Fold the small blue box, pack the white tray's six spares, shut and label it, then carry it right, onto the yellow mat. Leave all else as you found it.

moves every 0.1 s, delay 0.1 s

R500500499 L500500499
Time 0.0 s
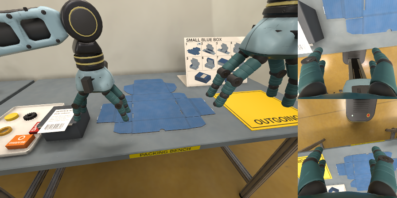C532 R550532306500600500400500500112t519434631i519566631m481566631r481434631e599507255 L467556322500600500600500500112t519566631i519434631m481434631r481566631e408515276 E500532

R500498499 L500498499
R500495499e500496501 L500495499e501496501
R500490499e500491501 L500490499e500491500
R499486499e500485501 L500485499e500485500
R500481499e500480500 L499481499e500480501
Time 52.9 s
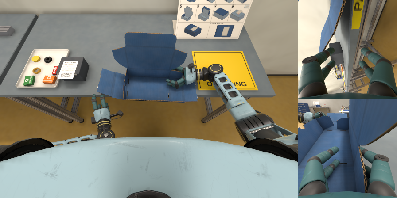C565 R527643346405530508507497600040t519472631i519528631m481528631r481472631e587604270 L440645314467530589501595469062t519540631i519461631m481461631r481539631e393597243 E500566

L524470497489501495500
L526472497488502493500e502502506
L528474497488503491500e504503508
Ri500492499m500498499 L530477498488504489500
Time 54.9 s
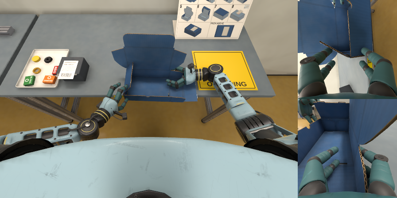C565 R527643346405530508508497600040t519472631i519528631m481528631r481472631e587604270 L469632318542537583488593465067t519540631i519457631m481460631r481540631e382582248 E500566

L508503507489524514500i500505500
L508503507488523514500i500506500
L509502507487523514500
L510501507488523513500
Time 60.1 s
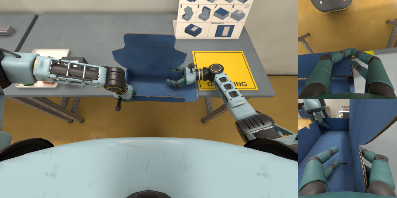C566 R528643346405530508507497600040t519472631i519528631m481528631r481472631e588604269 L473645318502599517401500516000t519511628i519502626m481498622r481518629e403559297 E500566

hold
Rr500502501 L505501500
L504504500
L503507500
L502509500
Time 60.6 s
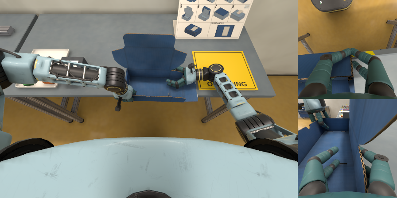C566 R528643346405530508507497600040t519472631i519528631m481528631r481472631e588604269 L472645318502599517401500516000t519511628i519502626m481498622r481518629e403560297 E500566

L501511501
Rm500499499r500501501 L501513501
Lr500461474
Rr500500501 Lr500462475
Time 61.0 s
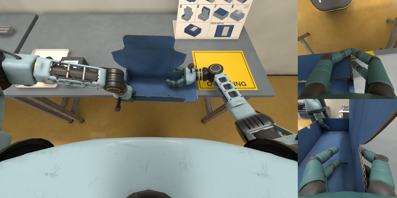C565 R527643347405530508507497600040t519472631i519528631m481529631r481473631e587604270 L472646319502598518401499516000t519512628i519503626m481497622r481516628e402560298 E500566

hold
Rm500498500
Rm500497500r500499501
hold
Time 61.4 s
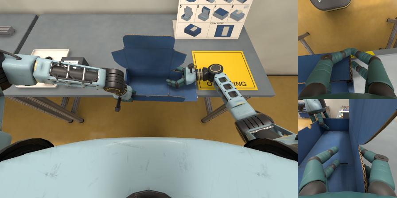C565 R527643347405530508507497600040t519472631i519528631m481529631r481473631e587604270 L471646319502598519401499516000t518512628i519503626m481497622r481516627e402560298 E500566

hold
Rr500498501 L502503500
Rm500497500 L502497500t500479489i500526479m500513493r500470484
L503496500t500492497i500510494m500505498r500489496
Lt500501500i500499500m500499500r500501500
Lt500503500i500497500m500498500r500503500
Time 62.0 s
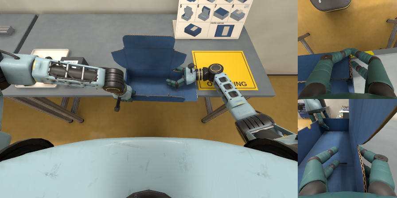C566 R527643346405530508507497600039t519472631i519527631m481528631r481472631e587604269 L471646318503598518401500516000t519512629i519502626m481496623r481516628e402560297 E500566

Rr500499500 Li500496500m500497500r500503500
Ri500495499
Lt500501500i500496500m500499500r500500499
Rm500499500 Li500496501r500500499
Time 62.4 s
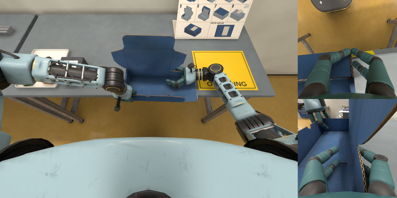C566 R527643346405530508507497600039t519472631i519527631m481527631r481471631e587604269 L472645318503599517401500517000t519515629i519500626m481493623r481521629e402560297 E500566

Ri500496499r500500501 Li500496501
hold
L500496500t500505501i500488502m500494502r500505501
L500478499t500511502i500472503m500485506r500513502
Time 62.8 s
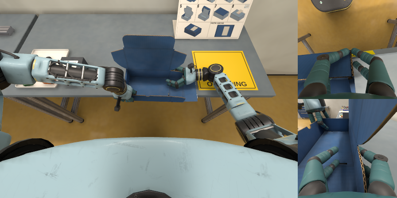C566 R527643346405530508508497600039t519472631i519527631m481527631r481472631e587604269 L472645318503598517401500517004t519516629i519496627m481493623r481522628e402560297 E500566

Ri500497499 L500458498t500511501i500467502m500482506
L502445498499499500500t500508501i500482502m500485505r500505502e493472498
Rm500500499r500500501 L506445501497498501500i500495501m500490503r500499501
Ri500497500 L518464516492494502500t500502501i500502501m500494502
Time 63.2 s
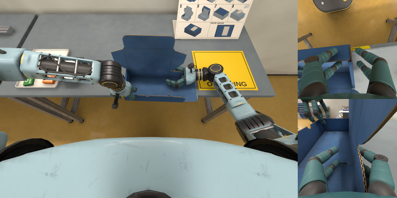C566 R527643346405530508507497600039t519472631i519527631m481527631r481472631e587604269 L472634318504598517401501517044t519528630i519468630m481477629r481533630e399554296 E500566

L531488531488491502500
Rm500499500 L539511539487490501500t500501500
L539525538489491501500
L531538529493494500500m500499500
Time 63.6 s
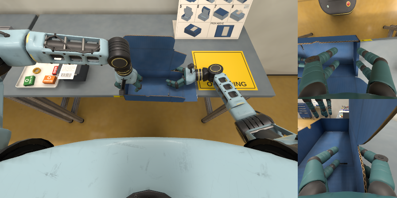C566 R527643346405530508507497600040t519472631i519528631m481528631r481472631e587604269 L480627326500600506400500508044t519530631i519470631m481471631r481530631e409552302 E500566

L521545520
Ri500498499m500500501 L512545511e523522504
R500506499 L506539506
R503499500498502498500 L503529503
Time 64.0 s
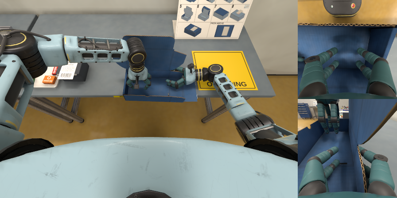C566 R527643346405530508507497600039t519472631i519527631m481528631r481472631e587605269 L488640333500600499400500503044t519530631i519470631m481470631r481530631e422560306 E500566

R507490500495504498500e513496494 L501520501
R516486502492506498500
R523485503490507499500m500500499
R528491504490507499500i500500501r500500499
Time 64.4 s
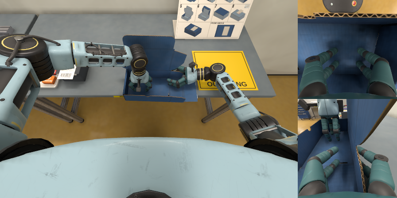C566 R529641346406532510511502599039t519472631i519527631m481528632r481472632e590604267 L489646334500600500400500503044t519531631i519470631m481471631r481530631e424563306 E500566

R527495502491506499500i500502500 Lm500498501r500499501
R519498490494505500500i500502500 Lt500498501
R508499477497504499500 Li500499501
R496499469498503496500 Lm500497501
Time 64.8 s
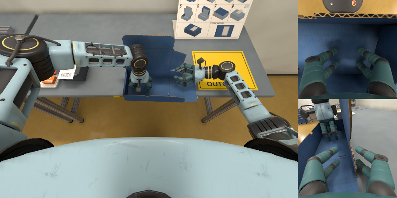C566 R538639346407534513518512598039t519472631i519527631m481528631r481472631e595601265 L489646334500600500400500503044t519531631i519470631m481471631r481531631e424563306 E500566

R488499467498504493500m500499500 L499509499
R479499471498504490500 Lt500498500r500498500
R473499475498506489500i500498500 Lm500496501
R467499483497511489500 Lt500497500
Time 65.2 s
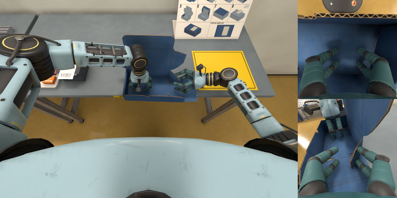C566 R535639336411542517524513596043t519472631i519531631m481529631r481472631e601601254 L489646334500600500400500503044t519531631i519470631m481471631r481531631e424563307 E500566

R463499490497517490500i500496500
R462499499498520493500
R463498506499521497500i500497500 Li500499501m500495501
R467498512500520500500
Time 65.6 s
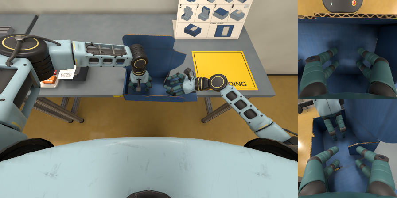C565 R524639332421553529541512590040t519472631i519528631m481528631r481471631e603600250 L489646335500600500400500503044t519531631i519470631m481471631r481530631e424563307 E500566

R473498515500518501500 Lt500497500
R481498514501514501500 Li500499501m500495501
R488499511501510500500
Lt500497500m500495501
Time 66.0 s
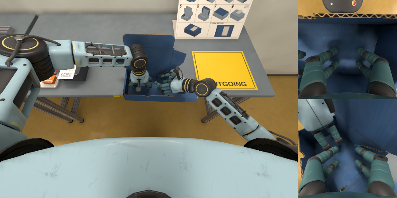C566 R515638337428553545559512580038t519472631i519526631m481528631r481471631e597605249 L489646335500600500400500503044t519530631i519470631m481471631r481530631e424563307 E500566

R498498503501500499500i500501501
R501483498508486492500 Lm500495501
R504468494515471485500i500502501
R508464487521461480500
